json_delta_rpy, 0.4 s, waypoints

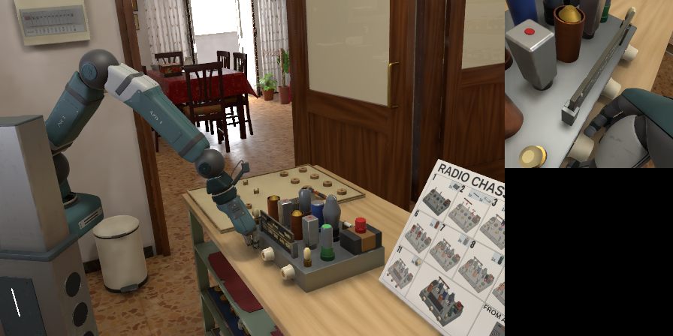R 95 -556 852, 51 2 -86, -68 -60 -42, 23, tips 15 21 124, 15 74 125, 6 43 71. Base. Camera -973 -883 1422, 91 26 -32, 25 -97 -8

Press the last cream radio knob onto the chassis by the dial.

{"arm": {"position": {"x": -1.9, "y": 1.2, "z": 0.9}, "rotation": {"roll": -0.1, "pitch": 0.5, "yaw": -0.2}, "grip": 0.23, "thumb": {"thumb_x": 0.2, "thumb_y": 0.4, "thumb_z": 0.0}, "index": {"index_x": 0.0, "index_y": 0.3, "index_z": -0.6}, "middle": {"middle_x": -0.2, "middle_y": 0.2, "middle_z": 2.7}}, "base": {"forward": 0.2, "left": 0.0, "turn_left": 0.0}}
